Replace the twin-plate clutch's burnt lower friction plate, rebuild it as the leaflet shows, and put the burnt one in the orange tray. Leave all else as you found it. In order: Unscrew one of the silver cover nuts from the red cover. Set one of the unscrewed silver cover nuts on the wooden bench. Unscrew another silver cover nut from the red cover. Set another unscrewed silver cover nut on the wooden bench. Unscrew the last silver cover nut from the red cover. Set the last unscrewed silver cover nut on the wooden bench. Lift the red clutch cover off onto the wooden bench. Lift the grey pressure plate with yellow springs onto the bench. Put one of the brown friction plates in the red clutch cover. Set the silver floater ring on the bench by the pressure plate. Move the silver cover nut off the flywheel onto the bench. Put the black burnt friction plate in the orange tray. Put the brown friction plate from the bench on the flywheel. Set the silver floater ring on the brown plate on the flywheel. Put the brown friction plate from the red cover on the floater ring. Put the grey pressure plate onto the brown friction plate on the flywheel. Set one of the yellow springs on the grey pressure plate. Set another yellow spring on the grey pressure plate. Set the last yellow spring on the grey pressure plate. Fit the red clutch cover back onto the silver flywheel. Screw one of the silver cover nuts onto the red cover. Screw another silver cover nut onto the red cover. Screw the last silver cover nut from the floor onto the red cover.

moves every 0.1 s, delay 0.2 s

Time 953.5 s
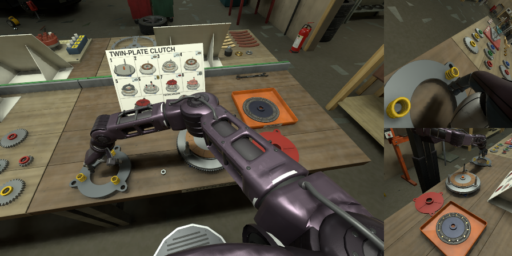C551 R420629311510599507403511478081t513489603i520589604m505590605r492533556l482533550e502566314 E487552

hold
hold
R500500499
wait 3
R500500500t508512501i499511495m498510498r500498506l501499505
Rt508522502r499502510l500502509
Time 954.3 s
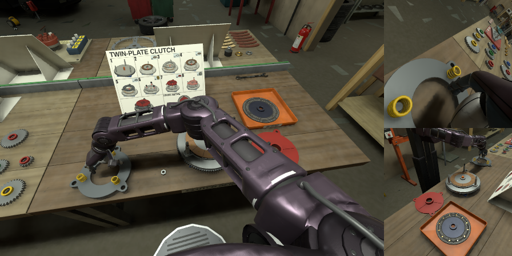C551 R420630311510599507403511478081t513489603i520589604m505590605r492533556l482533550e502568314 E487552

R500500499t506523501r499503510l499502509
Rt502516500r499505511l498503509
Rr499506510l498504509
Rr500507510l499506509
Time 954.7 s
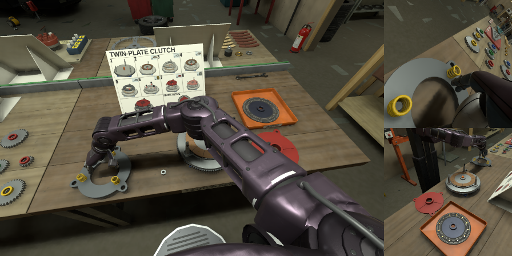C551 R420631311510599507403511478075t521513605i519600599m503599604r491535568l482534560e502568314 E487552

Rr500509510l500507508
Rr500510509l500508508
Rr500511508l499509507
Rr500512507l499510506
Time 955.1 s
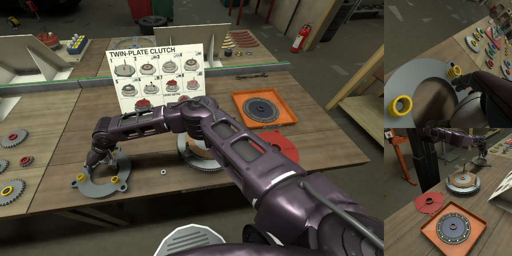C551 R420631311510599507403511478071t521516605i519600599m503599603r490546581l481542572e502568314 E487552

Rr500513506l498511505
Rr500513505l498512504
Rr500510504l498512503
Rr500492503l500494503
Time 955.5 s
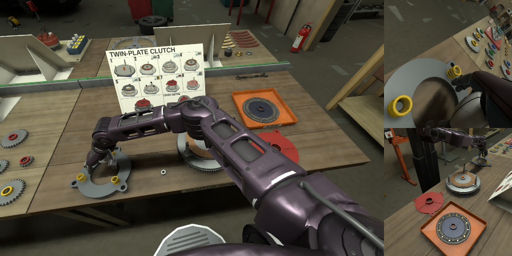C551 R420631311510599507403511478071t521516605i519600599m503599603r490559589l479553578e502568314 E487552

Rr500498504l502494503
Rr500504504l503494503
Rr500514503l501509502
Rr499513502l498514502
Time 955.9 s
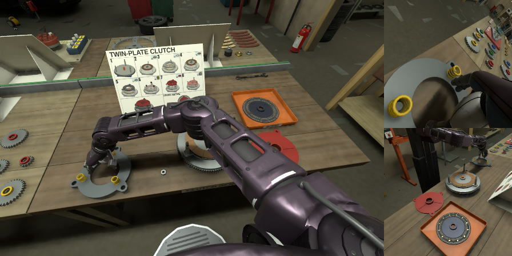C551 R420631311510599507403511478072t521516605i519600599m503599603r490563595l479553583e502568314 E487552

Rr499510502l497514501
Rr500507502l496514499
Rr500505502l496514498
Rr500505502l496514497
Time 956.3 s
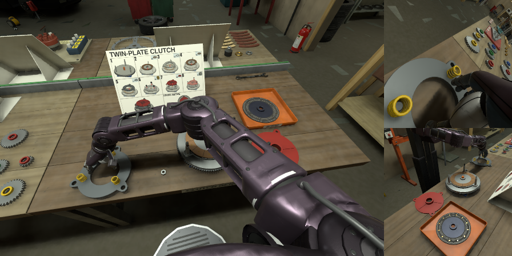C551 R420631311510599507403511478072t521516605i519600599m503599603r489577598l477570585e502568314 E487552

Rr500505501l497514495
Rr500506501l497512495
Rr500506501l498509496
Rr500506500l498506498
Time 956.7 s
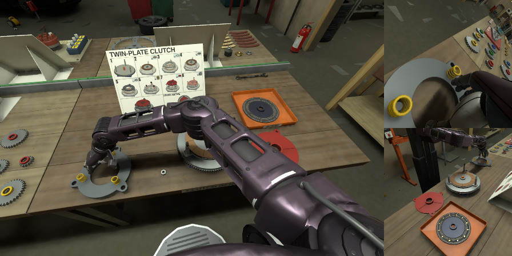C551 R420631311510599507403511478071t521516605i519600599m503599603r490584600l472588580e502568314 E487552

R500500499r500506500l499505498
R498503498501499500500r499506500l499505498
R497506498502499500500r499506499l499505497e497508496
R497508498l499505497e498511495
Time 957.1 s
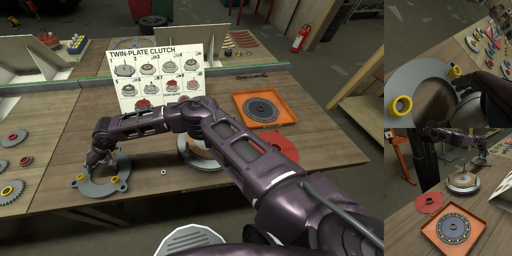C551 R420631311510599507403511478071t521516605i519600599m503599603r489593601l470596577e502569314 E487552

R499509498l499504497e500512496
R500509498l499504496e501512496
R500509498e501512496
R500508498l499502498e501511496
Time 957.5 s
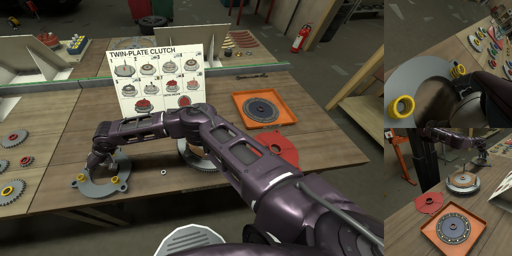C551 R419635311510599509403512477071t521516605i519600599m503599603r489596600l469602573e502573312 E487552

R500508498e501510496
R500507499e501509496
R500505500e500509496
R500505499e500509496
